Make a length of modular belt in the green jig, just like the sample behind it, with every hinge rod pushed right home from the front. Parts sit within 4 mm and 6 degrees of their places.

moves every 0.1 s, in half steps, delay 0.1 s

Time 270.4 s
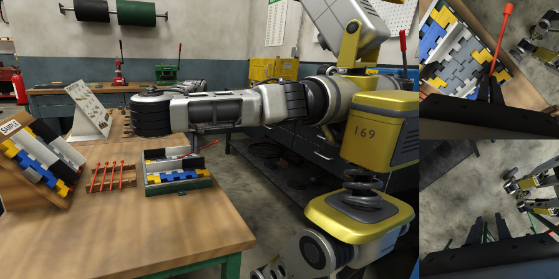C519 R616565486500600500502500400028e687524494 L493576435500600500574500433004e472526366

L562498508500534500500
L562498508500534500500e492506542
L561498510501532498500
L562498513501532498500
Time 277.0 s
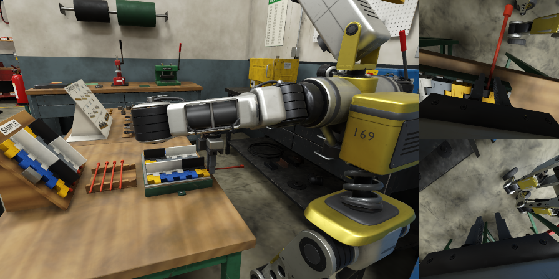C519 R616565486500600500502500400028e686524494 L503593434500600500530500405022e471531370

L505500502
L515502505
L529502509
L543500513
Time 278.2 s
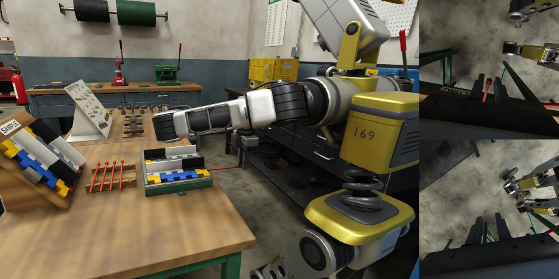C519 R616565486500600500502500400028e686524494 L534593443499600499530500405022e474542402

L515500505
L505500502
L502500501
L500500500500500500478
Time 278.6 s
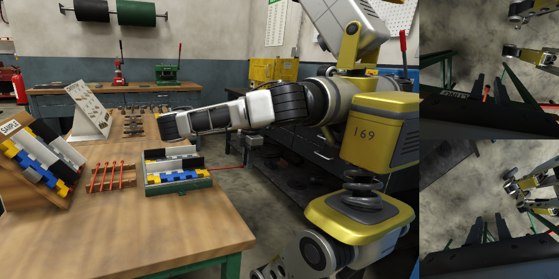C519 R616565486500600500502500400028e686524494 L537593445499600499531500405022e476544407

hold
hold
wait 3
L498500499
L495500498
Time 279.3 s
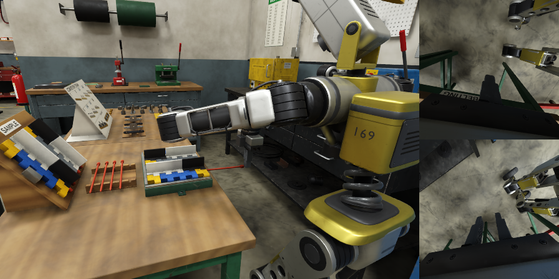C519 R616565486500600500502500400028e687524494 L537593445499600499531500405000e476544407

L491500496
L488500497
L488500497
L488500497
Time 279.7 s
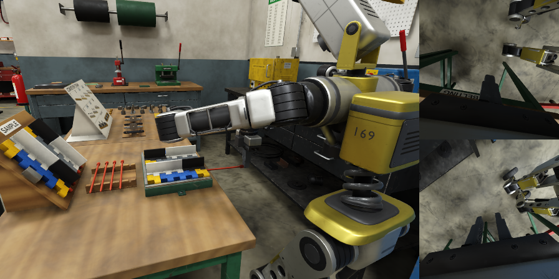C519 R616565486500600500502500400028e687524494 L535593444499600499531500405000e475543405

L488500497
L488500497
L487500499
L487500499
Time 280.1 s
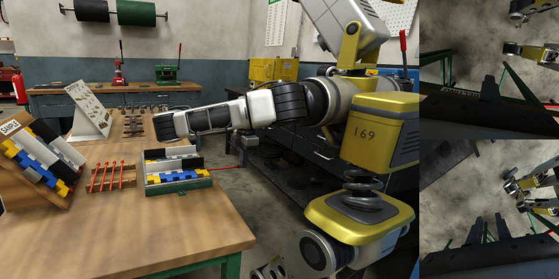C519 R616565486500600500502500400028e687524494 L533593443500600500531500405000e474542402

L488500497
L488500497
L490500498
L490500498
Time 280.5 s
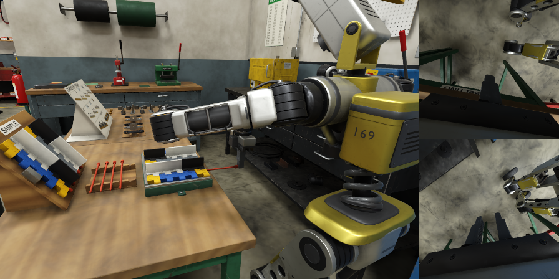C519 R616565486500600500502500400028e687524494 L530593443499600500531500405000e473541399

L488500497
L489500495
L489498495
L489498495
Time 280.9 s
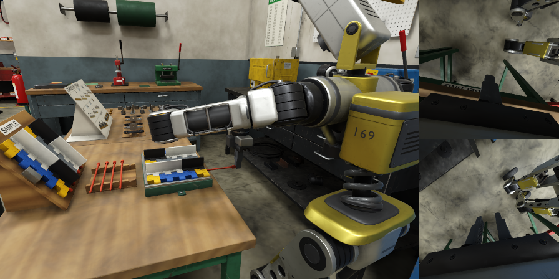C519 R616565486500600500502500400028e687524494 L527593442500600500531500405000e472540395

L488500497
L490500498
L489500495
L489502495
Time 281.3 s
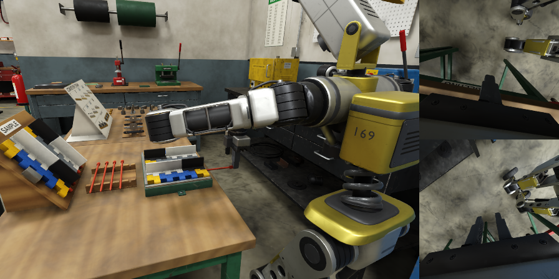C519 R616565486500600500502500400028e687524494 L525593441500600500531500405000e472539393

L490502498
L488500497
L489498495
L489498495
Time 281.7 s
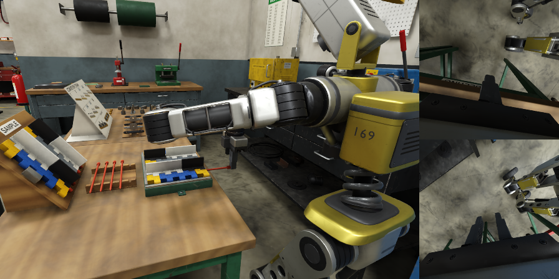C519 R616565486500600500502500400028e687524494 L522593440499600499531500405000e471538390

L489500495
L491500496
L490500498
L490500498
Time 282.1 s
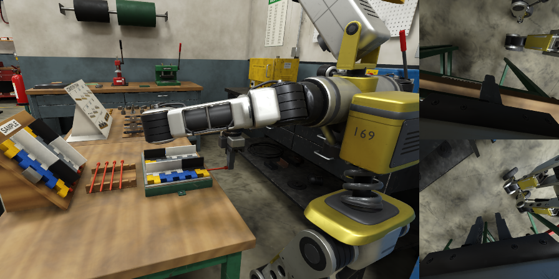C519 R616565486500600500502500400028e687524494 L520593439500600500531500405000e471538387

L491500496
L489500495
L488500497
L488500497
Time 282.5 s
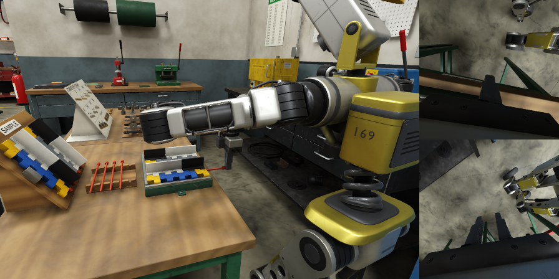C519 R616565486500600500502500400028e687524494 L518593438499600500531500405000e471537385

L490500498
L491500496
L489500495
L488500497
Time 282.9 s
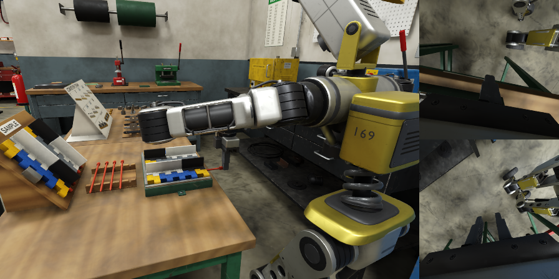C519 R616565486500600500502500400028e687524494 L516593438499600500531500405000e470536382

L490500498
L491500496
L488500497
L488500497
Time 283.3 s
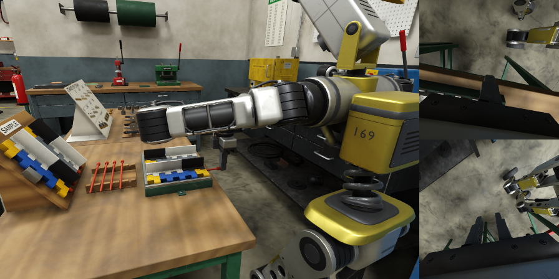C519 R616565486500600500502500400028e687524494 L513593437499600499531500405000e470534379

L490498498
L490498498
L488500497
L488500497
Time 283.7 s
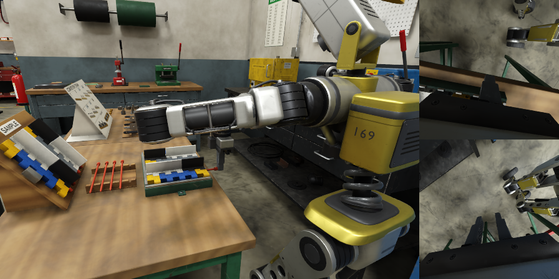C519 R616565486500600500502500400028e687524494 L511592436500600499531500405000e470534377

L488500497
L488500497
L488500497
L490500498
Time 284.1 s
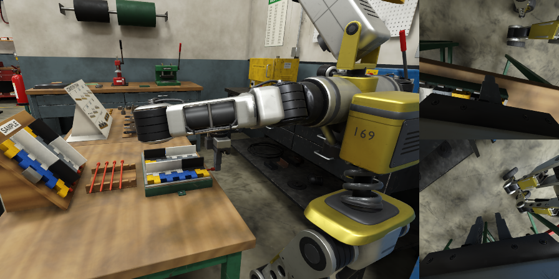C519 R616565486500600500502500400028e687524494 L508593436500600500531500405000e471533375

L490500498
L488500497
L488500497
L490500498
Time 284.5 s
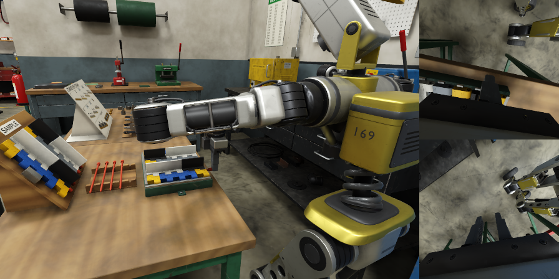C519 R616565486500600500502500400028e687524494 L506593435499600499531500405000e471532373

L493498497
L495498498
hold
hold
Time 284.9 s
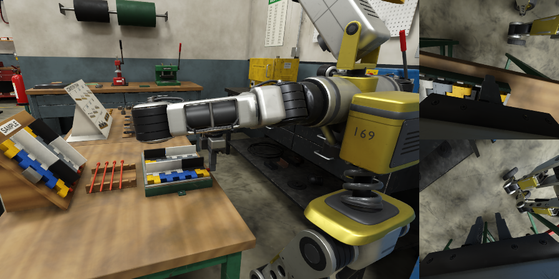C519 R616565486500600500502500400028e687524494 L504592434500600499531500405000e471531371

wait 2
L498500499
L499500497
L497500497
L497500497
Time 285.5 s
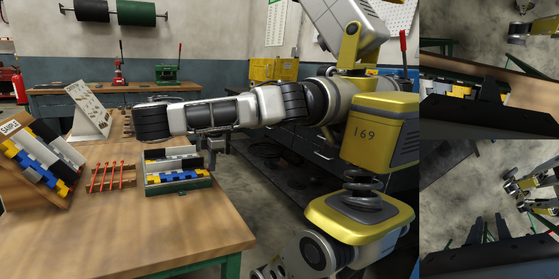C519 R616565486500600500502500400028e687524494 L504592434499600500531500405000e471531371

L496500498
L496500498
L494502499
hold
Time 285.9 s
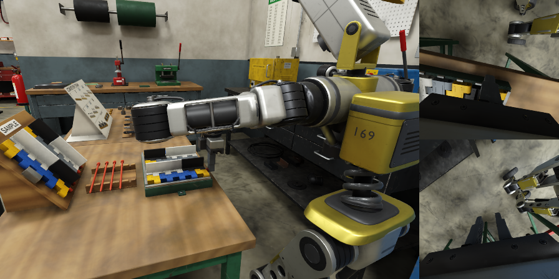C519 R616565486500600500502500400028e687524494 L503592434500600500530500405000e471530370

L492500499
hold
L490500498
hold
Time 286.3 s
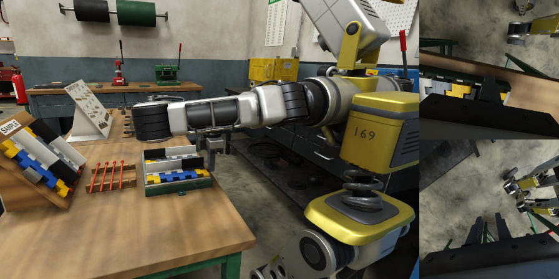C519 R616565486500600500502500400028e687524494 L503592434501600500530499405000e471530369

L488500497
L487502499501500503500
L498500499500500500500
L497500501
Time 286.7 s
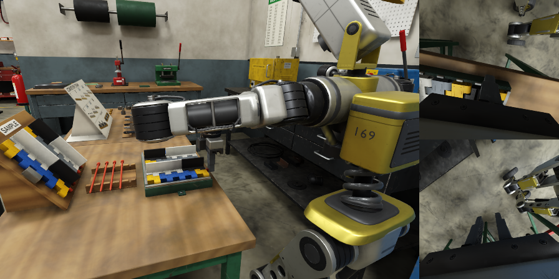C519 R617565486500600500502500400028e687524494 L503592434501600500530500405000e471530369

L497502501499500502500
hold
hold
hold
L502492501501498503500
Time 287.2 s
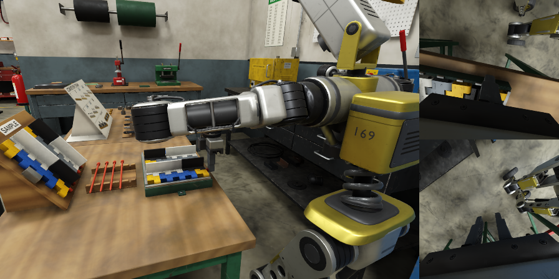C519 R616565486500600500502500400028e687524494 L503592434501600500530500405000e471530369

L507480503
L509460504
L505444502
L489436500498492499500
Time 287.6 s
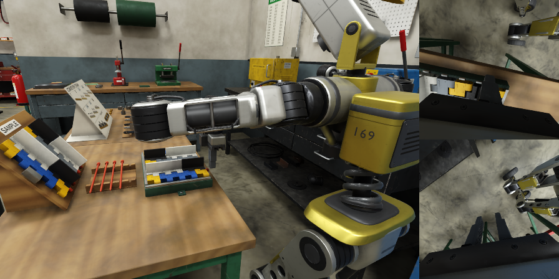C519 R616565486500600500502500400028e686524494 L504587434500600501531501405000e471530370

L471440496498480499500
L454464495500472500500
L442490491500468500500
L440500492500466500500
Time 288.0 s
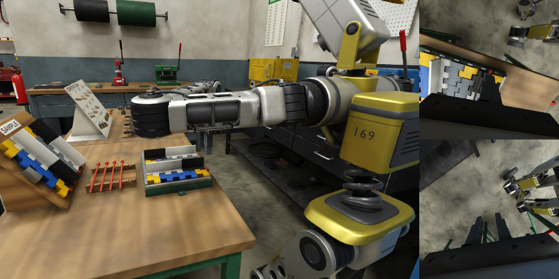C519 R616565486500600500502500400028e687524494 L499576434500600500543500410000e472526367

L442502493500466500500
L442502491500466500500
L443502490500464500500
L442502491499464502500
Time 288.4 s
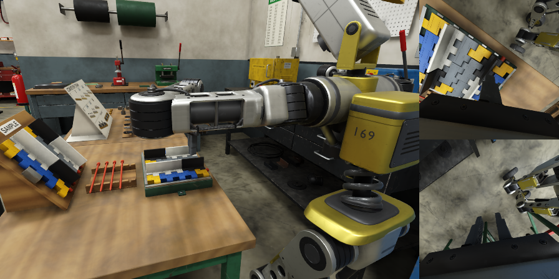C519 R616565486500600500502500400028e687524494 L484576432500600500568500426000e474524360

L441502495499466502518
L439502494500466500500
L438502492500466500500
L439500490500466500500
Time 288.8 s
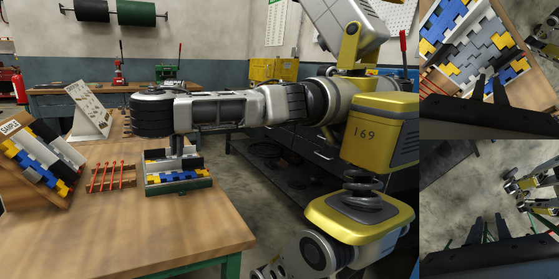C519 R616565486500600500502500400028e687524494 L472576430500600500583500445018e474523358

L439500490500466500500
L439500490501466503500
L440502492501466503500
L442502493500466500500
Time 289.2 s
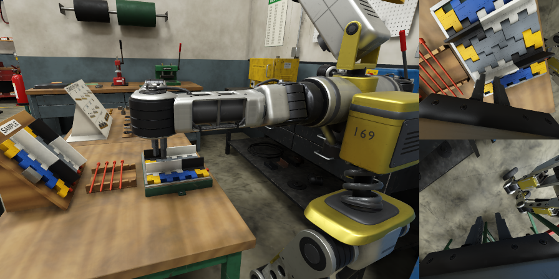C519 R616565486500600500502500400028e687524494 L457576428500600500596500472018e474523358

L442500493500466500500
L442500493499464502500
L442502493499464502500
L439502494500466500500
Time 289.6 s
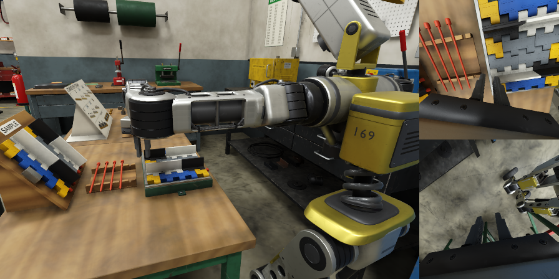C519 R616565486500600500502500400028e687524494 L444577426500600500600500499018e473525361

L439502494500466500500
L440510492500466500500
L446522493499470502500
L467538496499480502500
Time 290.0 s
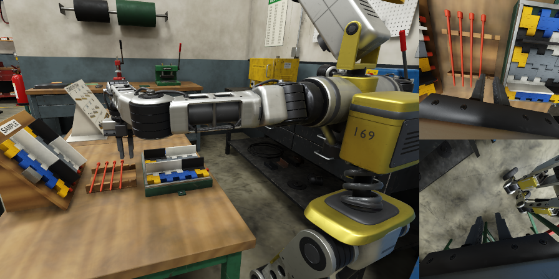C519 R616565486500600500502500400028e687524494 L432578425501600500598499522018e472526366

L487548499
L496542498502498501500
L499528497
L498520499
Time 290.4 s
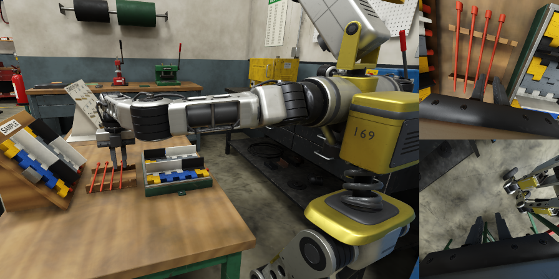C519 R616565486500600500502500400028e687524494 L427588424501600500595499531018e471529368

L500518500
L499516502e499496502
L500512500
L500508500
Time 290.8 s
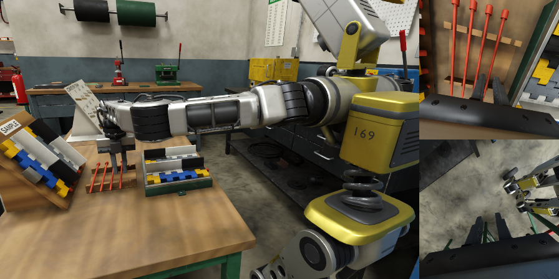C519 R616565486500600500502500400028e687524494 L427591425500600501595500531018e471528368

L501506498
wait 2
L500500500
L500502500
L500504500
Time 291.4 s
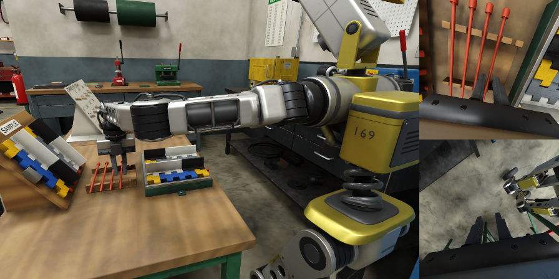C519 R616565486500600500502500400028e687524494 L427592424500600500595500531018e471529368

L502508501
L502510501
L500510500
L500508500
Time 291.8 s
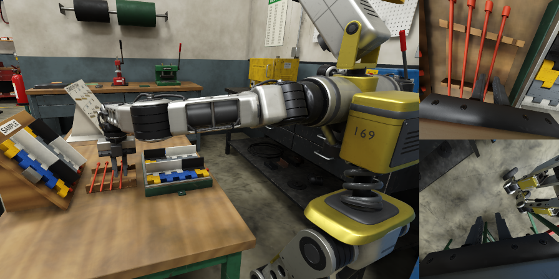C519 R616565486500600500502500400028e687524494 L427594424500600501595500531018e471529368

L500508500
L500508500
hold
L499502502
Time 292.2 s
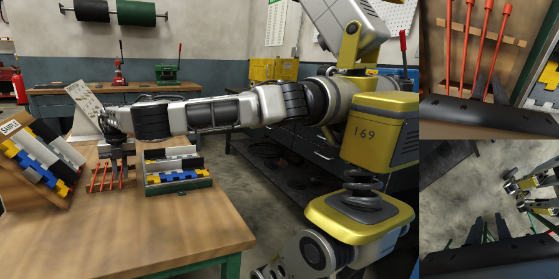C519 R616565486500600500502500400028e687524494 L427596424500600500595500531018e471529368

hold
hold
hold
L500500500500500500482
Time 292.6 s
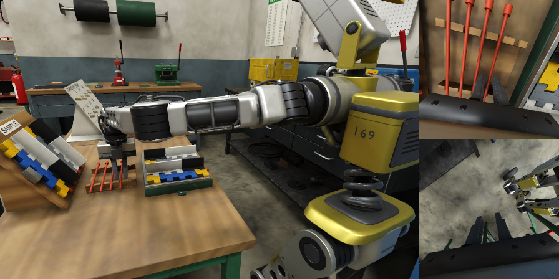C519 R616565486500600500502500400028e687524494 L427596425500600500595500531018e471530369

hold
hold
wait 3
L500488500
L500474500
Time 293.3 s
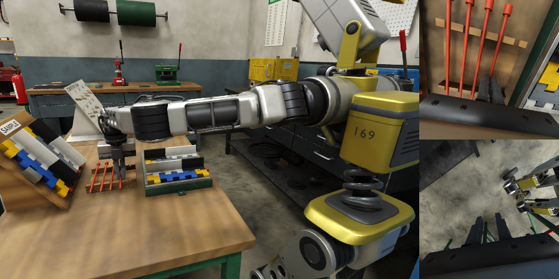C519 R616565486500600500502500400028e687524494 L427596425500600500595499531004e471529369

L500458500
L502444501
L510428502500504500500
L519422506500510500500
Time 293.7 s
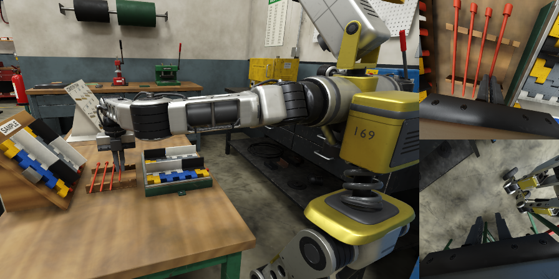C519 R616565486500600500502500400028e687524494 L427587425500600501595500531004e471528368

L541448512498520499500
L559480516498530499500
L567496517500532500500
L568500520500532500500
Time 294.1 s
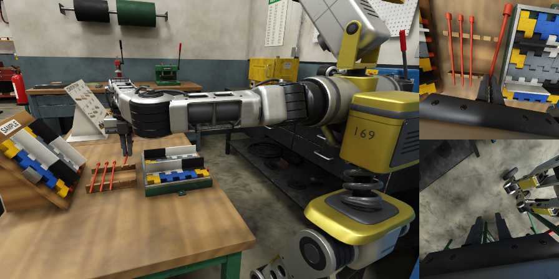C519 R616565486500600500502500400028e687524494 L437576428500600500599500513004e472525364

L566500519500534500500
L567500517501534498500
L569500513501532498500
L567500513501532498500
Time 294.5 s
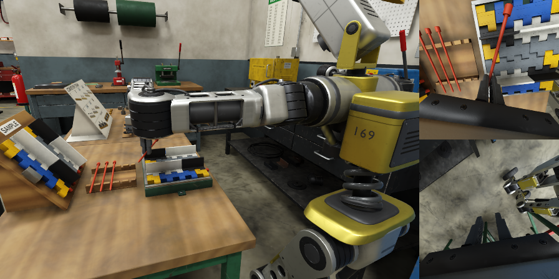C519 R616565486500600500502500400028e687524494 L451576431500600500600501491004e473525362

L567500517498534499500
L566498519498534499500
L568500520500532500500
L569502518501532498500
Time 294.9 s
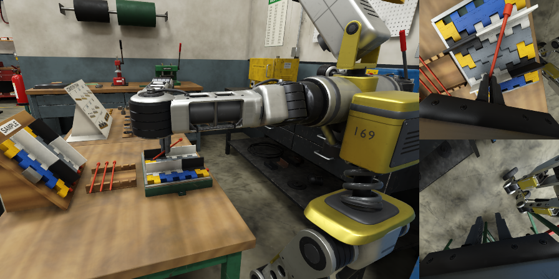C519 R616565486500600500502500400028e687524494 L466575435500600500594500466004e473525363

L569500518501532498500
L568498520500532500500
L568500520500534500500e491504529
L567502517501534498500
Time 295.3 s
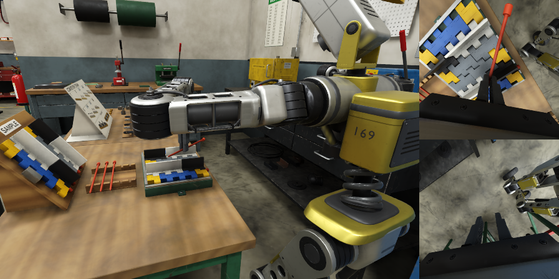C519 R616565486500600500502500400028e687524494 L483575439500600500581500441004e471527369

L567500517501532498500
L567500517498532499500
L566502519500532500500
L564502518500532500500
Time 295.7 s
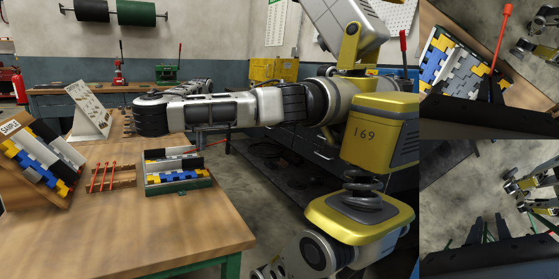C519 R616565486500600500502500400028e686524494 L498575443500600500563500422004e470529378

L567500517500534500500
L569502518500534500500
L564516518500530500500
L553534518501528498500
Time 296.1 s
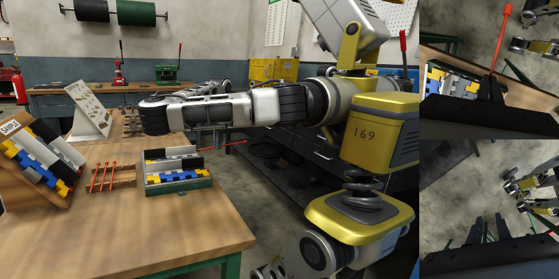C519 R616565486500600500502500400028e686524494 L511576446500600500544500410004e470532388

L530548511501518498500
L508554501e504514502
L500542500
L497528501500500500500
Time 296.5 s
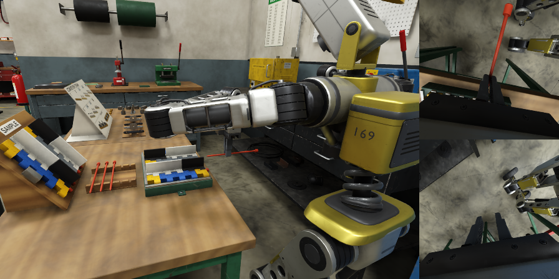C519 R616565486500600500502500400028e686524494 L518586449500600500531500405004e471537394

L497520501
L497518501
L499514502
L500508500
